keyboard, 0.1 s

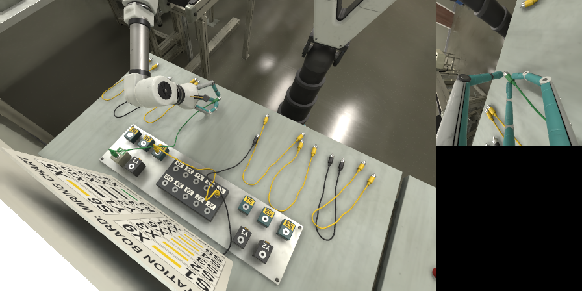R -25 646 528, 52 71 48, -53 71 -47, 19, tips 0 -22 199, 11 6 200, -11 7 200. Base. Camera 688, -2 89 46, 100 2 0

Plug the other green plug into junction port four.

> a3 r7 s10 k2 j3 x16
